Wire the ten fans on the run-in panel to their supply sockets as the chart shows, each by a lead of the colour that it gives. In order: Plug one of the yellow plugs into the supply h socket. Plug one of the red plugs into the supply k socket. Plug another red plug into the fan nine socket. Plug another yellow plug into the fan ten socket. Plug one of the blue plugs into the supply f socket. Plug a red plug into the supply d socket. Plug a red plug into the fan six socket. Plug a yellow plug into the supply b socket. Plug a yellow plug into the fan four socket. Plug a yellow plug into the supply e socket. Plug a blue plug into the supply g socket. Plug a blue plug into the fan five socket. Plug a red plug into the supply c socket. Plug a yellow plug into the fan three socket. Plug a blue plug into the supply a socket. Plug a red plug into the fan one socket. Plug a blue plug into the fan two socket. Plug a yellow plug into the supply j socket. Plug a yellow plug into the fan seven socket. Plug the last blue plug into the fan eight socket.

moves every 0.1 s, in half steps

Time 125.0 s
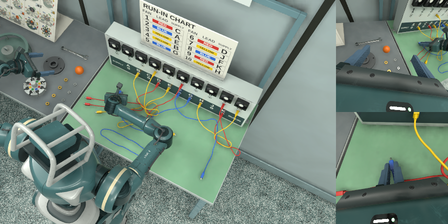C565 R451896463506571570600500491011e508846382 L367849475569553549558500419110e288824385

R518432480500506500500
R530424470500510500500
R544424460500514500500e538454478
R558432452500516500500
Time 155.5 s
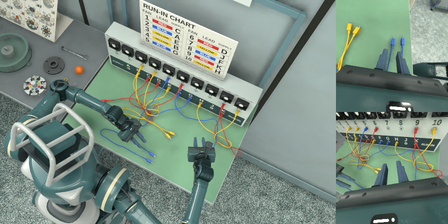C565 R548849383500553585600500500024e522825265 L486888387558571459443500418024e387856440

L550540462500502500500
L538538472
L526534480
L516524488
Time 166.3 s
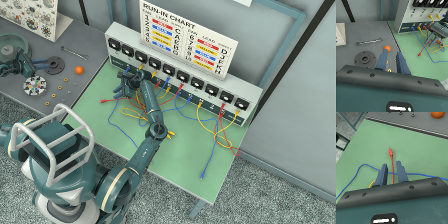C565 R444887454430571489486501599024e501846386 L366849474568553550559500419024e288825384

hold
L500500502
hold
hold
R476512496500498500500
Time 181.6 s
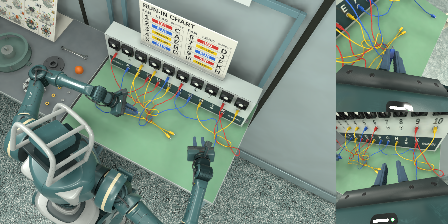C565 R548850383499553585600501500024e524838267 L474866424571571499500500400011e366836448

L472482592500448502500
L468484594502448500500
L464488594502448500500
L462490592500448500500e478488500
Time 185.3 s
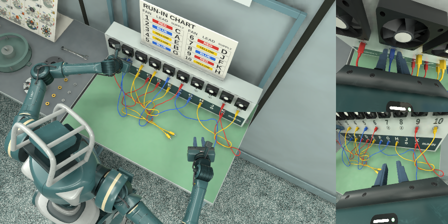C565 R548850383499553585600501500024e524838267 L462864492532570563589500455024e370832448

hold
L500498498
L496490492
L490480482500502500500
L474472470496512502500
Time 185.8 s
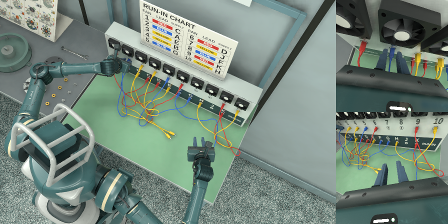C565 R548850383499553585600501500024e524838267 L461862490532570563589500455024e369831448

L458474462492524504500
L450486464488536510500
L450496468482544514500
L450504472480548518500
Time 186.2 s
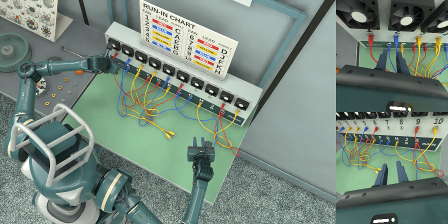C565 R548850383499553585600501500024e524838267 L451859483541578548576500435024e355829448

L448508474482550518500
L446514476486552518500
L444516480490552516500
L442520482494552510500
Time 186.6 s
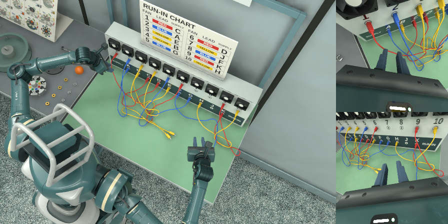C565 R548850383499553585600501500024e524838267 L439861477544587523546500411024e345830446

L442522484498554502500
L446524484502554492500
L450524484502552484500
L454524484500552480500
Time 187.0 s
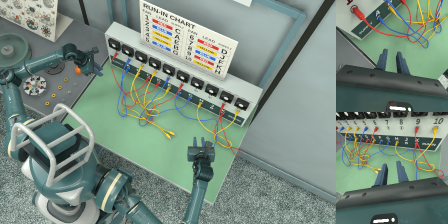C565 R548850383499553585600501500024e524838267 L428866474553585504509500400024e331835441

L456524484498550476500
L458524484496548474500
L458528482496548476500
L468538482498538482500
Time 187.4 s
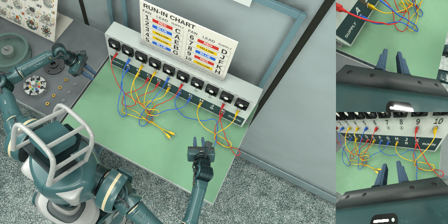C565 R548850383499553585600501500024e524838267 L418871470565574481473499404024e323840436

L480546484498526490500
L490530490498514498500
hold
L500502500
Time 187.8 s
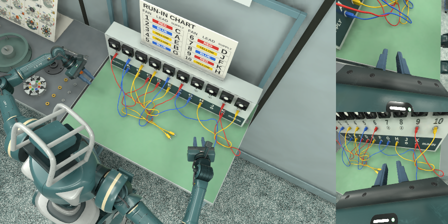C565 R548850383499553585600501500024e524838267 L416877468565571472461500408024e322843435

L500502500500500500500
hold
hold
B500498500
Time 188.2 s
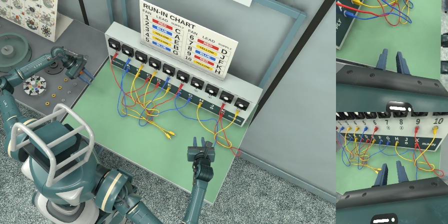C565 R548850383499553585600501500024e524838267 L416878468565570472461500408024e322843435

B500495500
B499492500
B499489500
B499486500
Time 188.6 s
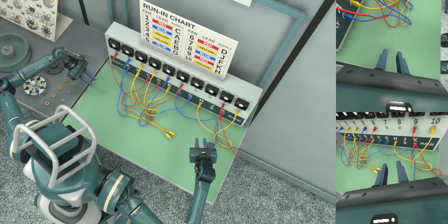C565 R550850382499553585600501500024e526838266 L418878467565570472461500408024e325843433

B499483500
B499480500
B499477500
B499475501
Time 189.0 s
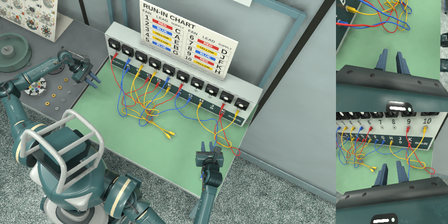C565 R558850378499553585600501500024e534838262 L425878462565570472461500408024e332843429

B498473501
B498470500
B498468500
B498466500
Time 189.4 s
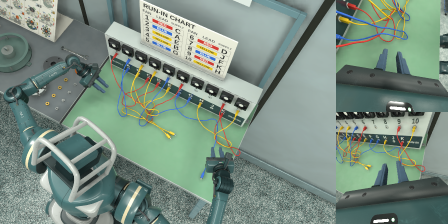C565 R568850371499553585600501500024e545838255 L436878456565570472461500408024e343843423

B498465500
B498463500
B498462501
B497461501
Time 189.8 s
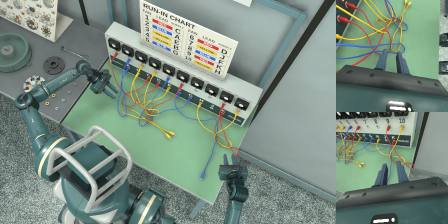C565 R580850364499553585600501500024e558838247 L448878449565570472461500408024e357843415

B497461500
B498461500
B498460500
B498460501
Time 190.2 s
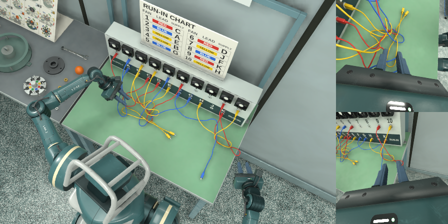C565 R597850355499553585600501500024e573838239 L464878439565570472461500408024e371843406

B497461501
B497462500
B498463500
B498464500
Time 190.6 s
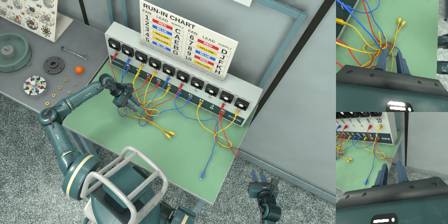C565 R611850346499553585600501501024e588838230 L479877431565571472461500408024e386843397

B498465501
B498467500
B498469500
B498471500
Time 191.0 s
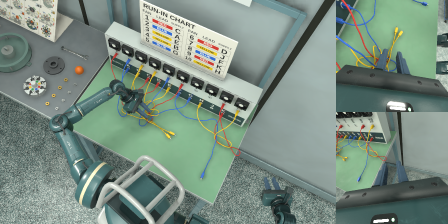C565 R624850339499553585600501501024e600838223 L491878423565571472461500408024e398843390

B498473501
B499476500
B499479500
B499482500
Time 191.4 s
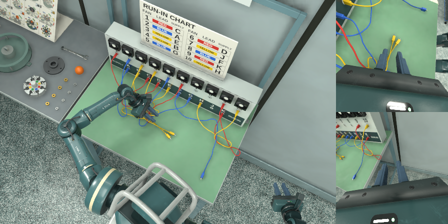C565 R633850334499553585600501501024e609838218 L500878418565571472461500408024e407843385

B499485500
B499487500
B499490500
B500494500
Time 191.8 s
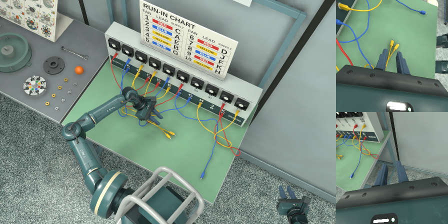C565 R638850331499553585600501501024e614838215 L505878415565571472461500408024e412843382

B500497500
hold
hold
L522518490500500500494
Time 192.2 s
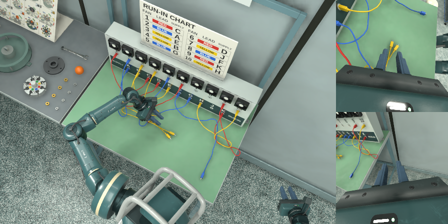C565 R638850331499553585600501501024e615838215 L506877415565571472461500408024e413843381

L546536480500502500500
L560548472
L558552472500502500500
L550550472500502500500
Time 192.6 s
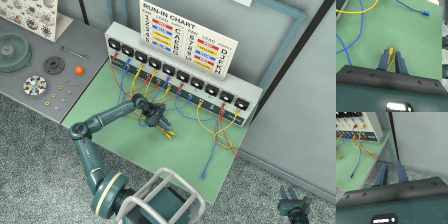C565 R638850331499553585600501501024e615838215 L517887410565571471460499408018e419848384

L542546478500502500500
L532542484
L524538490
L514526496
